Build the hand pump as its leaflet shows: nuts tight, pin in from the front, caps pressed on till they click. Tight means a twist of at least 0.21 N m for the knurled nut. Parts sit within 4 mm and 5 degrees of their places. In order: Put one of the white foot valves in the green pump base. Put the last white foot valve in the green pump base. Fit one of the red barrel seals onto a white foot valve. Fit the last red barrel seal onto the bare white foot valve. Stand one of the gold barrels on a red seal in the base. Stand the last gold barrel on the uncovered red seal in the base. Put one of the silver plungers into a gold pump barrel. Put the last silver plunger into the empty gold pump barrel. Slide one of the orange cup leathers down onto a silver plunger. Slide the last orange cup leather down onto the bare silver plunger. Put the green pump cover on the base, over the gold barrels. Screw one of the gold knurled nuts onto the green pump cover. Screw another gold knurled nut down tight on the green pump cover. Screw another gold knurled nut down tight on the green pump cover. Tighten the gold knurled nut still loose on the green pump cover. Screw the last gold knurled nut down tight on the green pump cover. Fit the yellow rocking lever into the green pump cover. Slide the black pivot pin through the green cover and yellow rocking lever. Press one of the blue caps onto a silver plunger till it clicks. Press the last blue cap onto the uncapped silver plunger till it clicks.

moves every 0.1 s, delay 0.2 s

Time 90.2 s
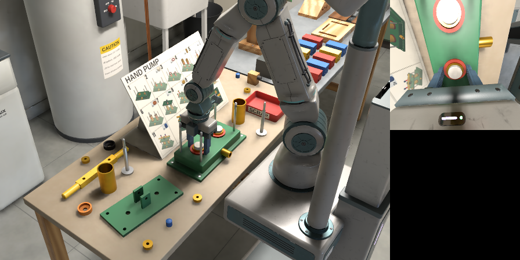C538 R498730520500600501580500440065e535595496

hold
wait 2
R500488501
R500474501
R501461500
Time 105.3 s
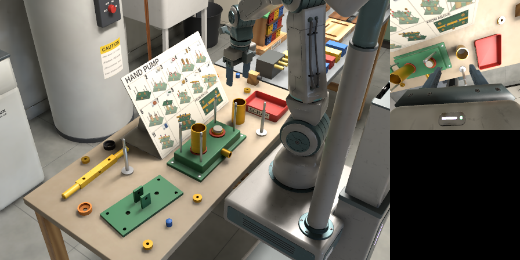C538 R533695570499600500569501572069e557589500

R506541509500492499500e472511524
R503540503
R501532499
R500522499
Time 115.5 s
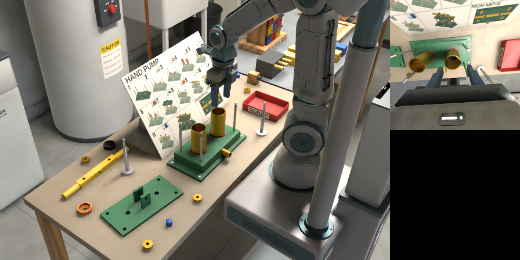C538 R520696544499600500560500580053e569587490

R548499515
R546501515500500500495
R546502515500500500500
R545506515500500499495
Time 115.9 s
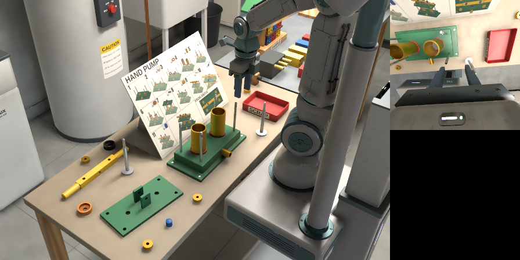C538 R541694551499600500560500580043e578587487

R535516512500500499500
R523525507500500499496
R511525503
R504519500
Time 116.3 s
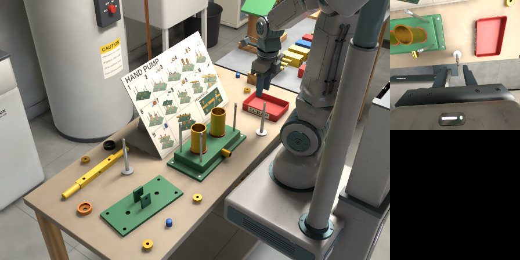C538 R554701555500600500560500580034e576587489

R500511500
R500504500
hold
hold
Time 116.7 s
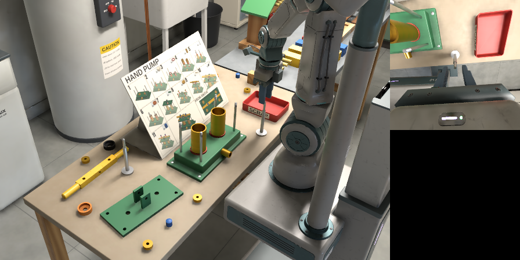C538 R555705555500600500560500580034e571587492

hold
hold
hold
R500507500500500500495
R500514501
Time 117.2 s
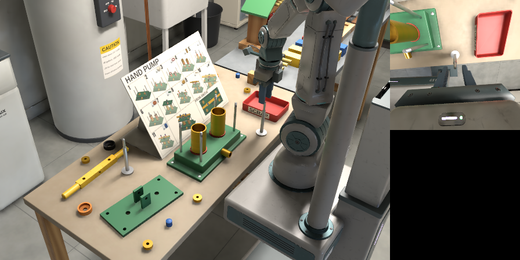C538 R555705555500600500560500580034e571587492

R501523501500500500497
R501528500
R501528500
R499523501
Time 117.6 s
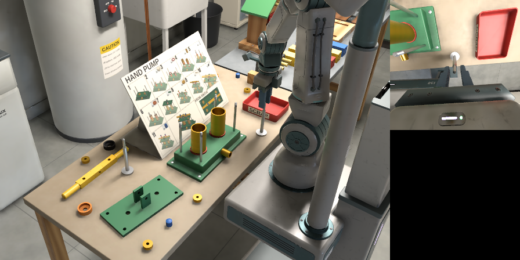C538 R555715555500600500560500580026e562588498

R500517500
R500512500
R500506500
R500502500
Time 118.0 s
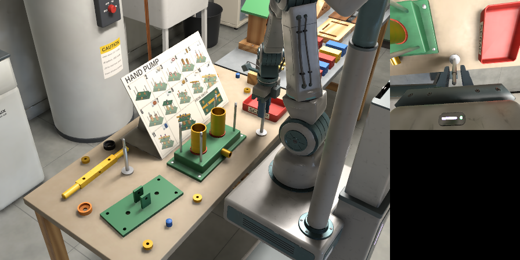C538 R555722556500600500560500580026e554591505

hold
hold
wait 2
R500500499500500500495
hold
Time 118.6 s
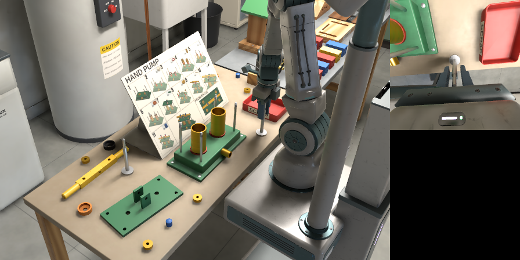C538 R555722555500600500560500580026e554591505

R499500499
hold
hold
hold
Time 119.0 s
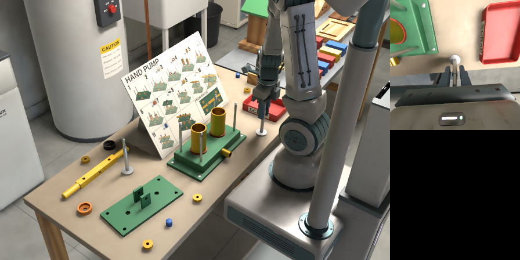C538 R555722555500600500560500580021e554591505

R501500500500500500503
hold
R500500500500500500496
hold
hold
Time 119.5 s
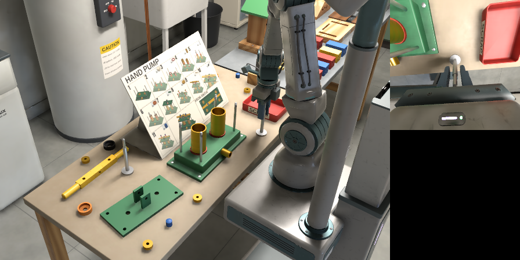C538 R555722555500600500560500580021e554591505

R500500500500500500496
hold
R500500500500500500496
hold
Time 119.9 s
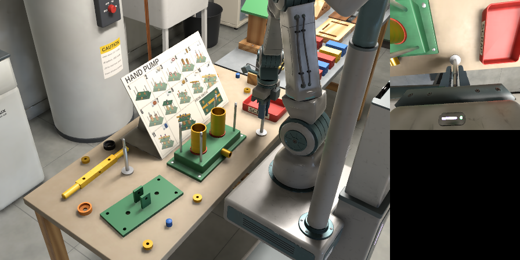C538 R555722555500600500560500580016e554591505

R500500500500500500497
hold
R500500500500500500497
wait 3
R500489500
R499476500
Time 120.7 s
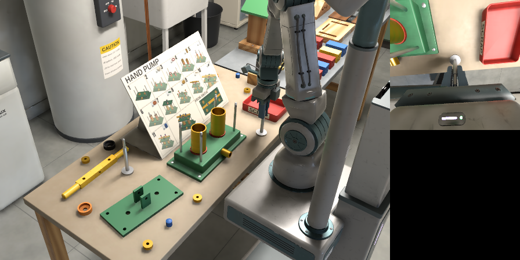C538 R555722555500600500560500580011e554591505

R500461500
R501452500
R501448500
R501448501
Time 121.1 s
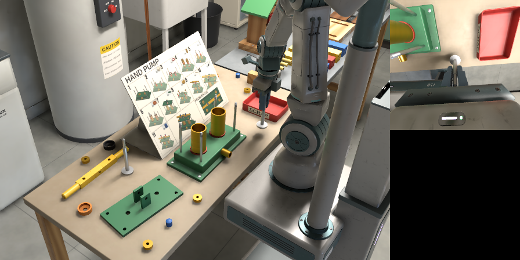C538 R555708555500600500560500580011e569587494

R499449501e543504477
R497450500
R488455496
R477462493
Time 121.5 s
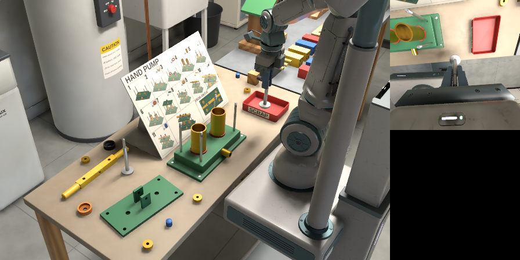C538 R554687555500600501560500580011e587589483

R463478489
R454492486
R450500484
R450501484
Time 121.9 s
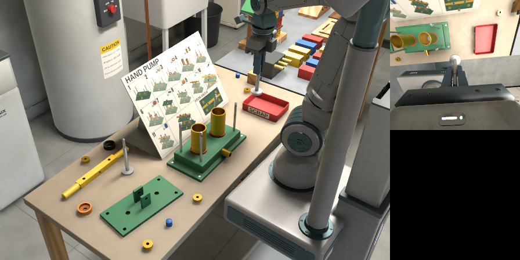C538 R538677550500600501560499580011e588589482

R452500484
R453501485
R463510488
R475520492
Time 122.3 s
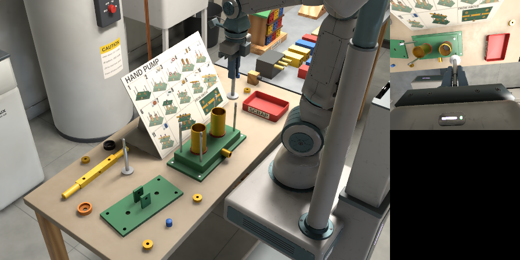C538 R521677544500600500560499580011e579588486

R488523496
R496519499
R500511500
hold
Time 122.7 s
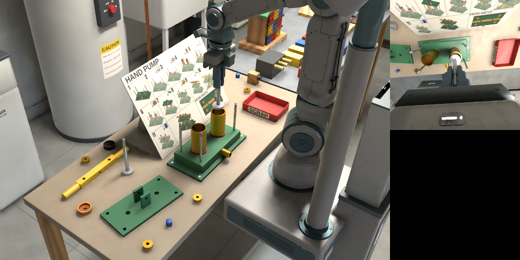C538 R514685542500600500560500580011e572587488

hold
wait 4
R500503500
R501507500
R501511500
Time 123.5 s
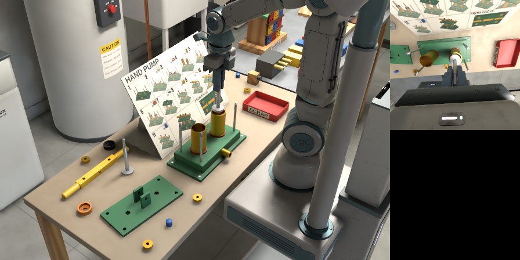C538 R514687542500600500560500580011e571587488

R501514500
R500515500
R500515500
R501515501
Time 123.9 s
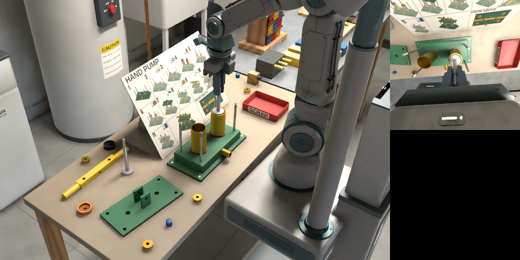C538 R514691542500600500560500580011e568587490

R501515501
R500515500
R501515500
R501514500
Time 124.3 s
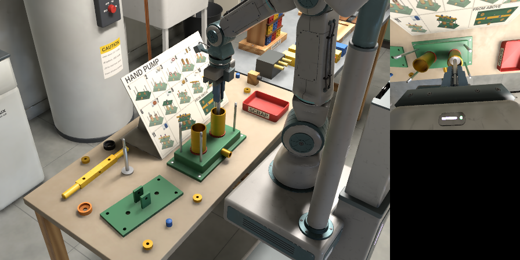C538 R514698542500600500560500580011e564588491

R501512501
R500508500
R500505500
R500502499
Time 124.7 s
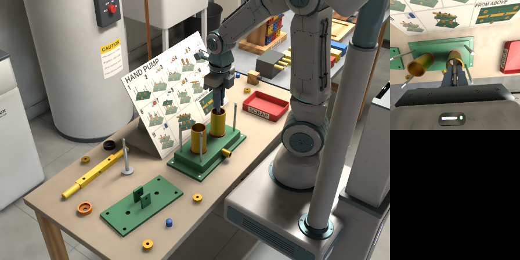C538 R515704543500600500560500580011e560588493

hold
hold
hold
hold
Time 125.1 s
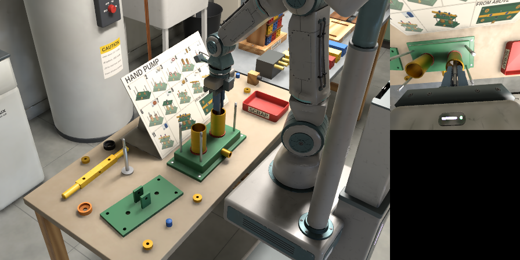C538 R515705542500600500560500580011e560588493

R500501500
R499503500
R499504500
R500504500
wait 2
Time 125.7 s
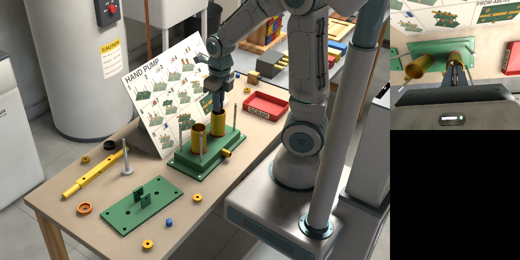C538 R514706542500600500560500580011e559588493

hold
R500504500500500500519
hold
hold
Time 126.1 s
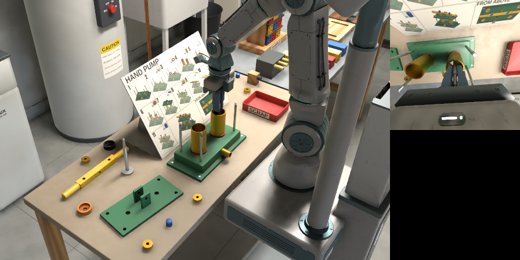C538 R514706542500600500560500580026e559588493

hold
hold
hold
R500489500
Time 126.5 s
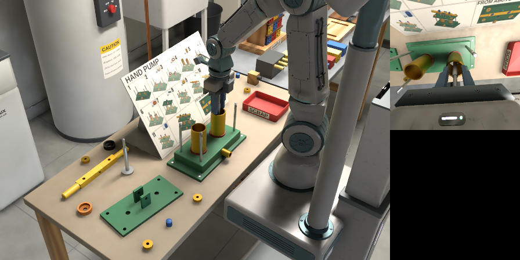C538 R514707542500600500560500580030e558588494

R500476500
R500462500
R498456499
R488461492
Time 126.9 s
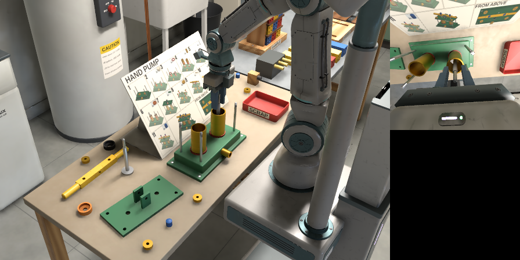C538 R514695542500600500560500580030e565588491

R477472484
R465486477
R458496473499500500503
R457500472
